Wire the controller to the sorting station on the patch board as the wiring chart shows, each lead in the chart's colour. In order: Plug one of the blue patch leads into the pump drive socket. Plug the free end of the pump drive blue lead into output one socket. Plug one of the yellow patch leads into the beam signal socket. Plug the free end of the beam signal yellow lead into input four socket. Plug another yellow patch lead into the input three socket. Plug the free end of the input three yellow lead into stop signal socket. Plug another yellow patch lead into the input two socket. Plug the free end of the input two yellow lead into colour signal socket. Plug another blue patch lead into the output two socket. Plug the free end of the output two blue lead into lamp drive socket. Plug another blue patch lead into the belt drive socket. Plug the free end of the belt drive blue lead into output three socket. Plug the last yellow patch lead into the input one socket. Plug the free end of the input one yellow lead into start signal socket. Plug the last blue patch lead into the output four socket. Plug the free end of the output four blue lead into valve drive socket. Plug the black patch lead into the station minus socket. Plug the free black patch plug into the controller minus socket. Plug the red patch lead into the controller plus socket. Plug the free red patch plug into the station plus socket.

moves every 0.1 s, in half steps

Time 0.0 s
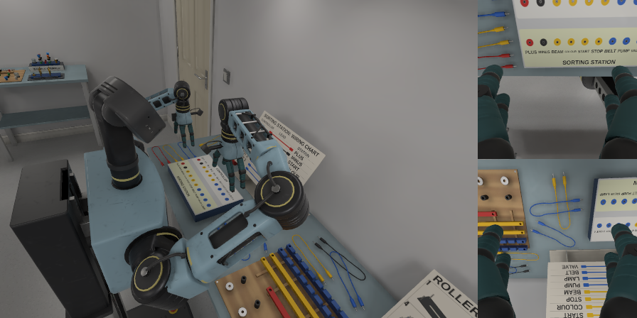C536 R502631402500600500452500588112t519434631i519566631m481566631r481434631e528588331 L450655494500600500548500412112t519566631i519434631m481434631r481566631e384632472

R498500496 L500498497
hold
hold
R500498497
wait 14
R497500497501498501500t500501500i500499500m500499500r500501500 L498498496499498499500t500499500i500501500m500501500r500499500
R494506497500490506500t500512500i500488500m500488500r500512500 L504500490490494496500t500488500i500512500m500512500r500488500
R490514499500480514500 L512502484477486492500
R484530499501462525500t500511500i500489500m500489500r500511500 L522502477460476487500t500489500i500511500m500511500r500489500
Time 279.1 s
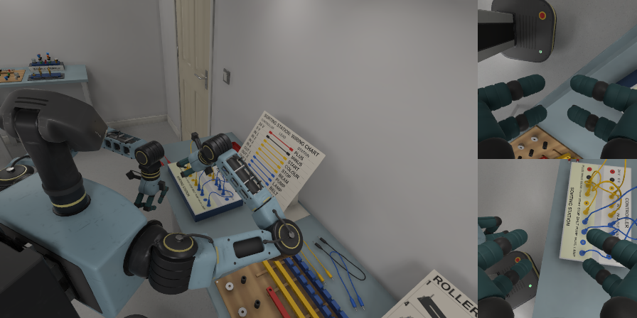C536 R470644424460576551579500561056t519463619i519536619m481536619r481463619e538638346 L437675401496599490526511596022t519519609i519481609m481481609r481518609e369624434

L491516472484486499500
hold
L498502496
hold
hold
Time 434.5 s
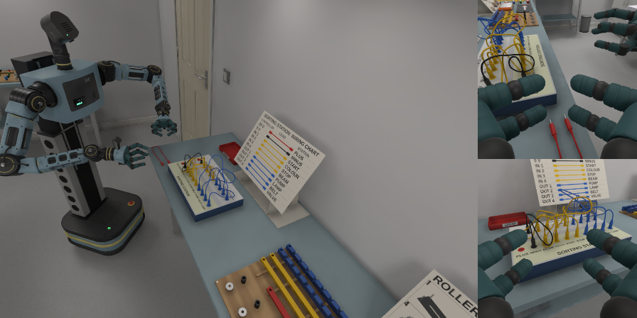C536 R408676480599507512512500401057t519463619i519536619m481536619r481464619e283677449 L417676531525526407403501474022t519519609i519481609m481481609r481519609e376638648

hold
hold
hold
R490494502
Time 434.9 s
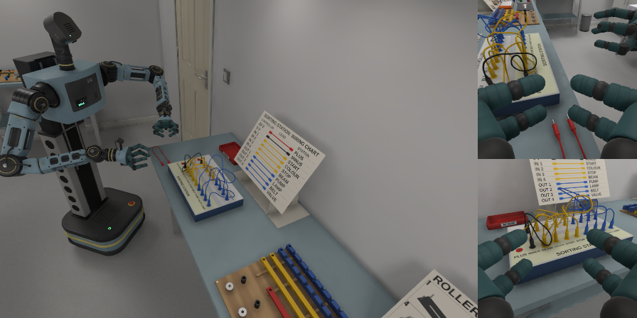C536 R410677480599507512512500401057t519463619i519536619m481536619r481464619e283677449 L419677531525526407403500474022t519519609i519481609m481481609r481519609e376637648

hold
hold
hold
hold
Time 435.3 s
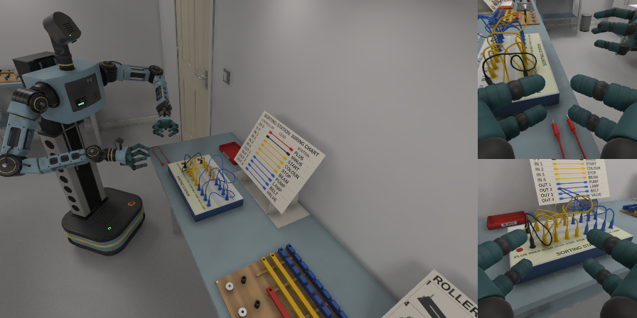C536 R410677480599507512512500401057t519463619i519536619m481536619r481464619e283677449 L419677531525526407403500474022t519519609i519481609m481481609r481519609e376637648

hold
R496502504497498503500 L496502502505500486500
R496506507492496506500 L496506502513502471500
R495510511485492513500 L494512503523504450500
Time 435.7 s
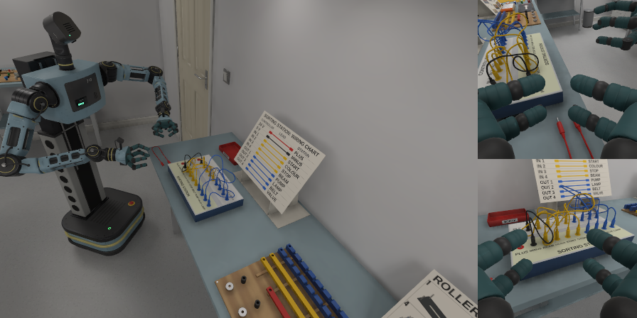C536 R410678481599510514514498401057t519463619i519536619m481536619r481464619e283676448 L419678531528528408404512475022t519519609i519481609m481481609r481519609e375638649

R493510513479488516500 L494514503531504435500
R492512514471482522500 L493518504537504425500
R492512512465478525500 L494516503542504421500
R492510509461472527500 L494516503544506421500
